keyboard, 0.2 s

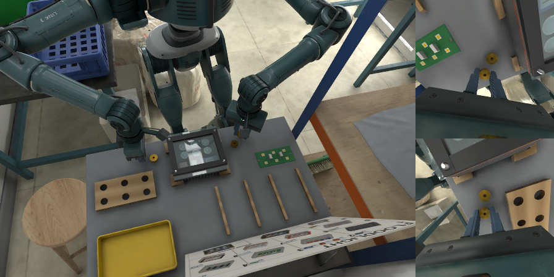R -185 708 352, 0 100 0, 14 0 -99, 22. L 127 703 429, 0 100 0, -91 0 42, 23. Base. Camera 738, 2 86 50, 100 -3 0

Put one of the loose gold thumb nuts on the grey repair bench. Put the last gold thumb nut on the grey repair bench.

R> a2 f11 s1 e6 x22 L> d1 f14 w3 e8 x23
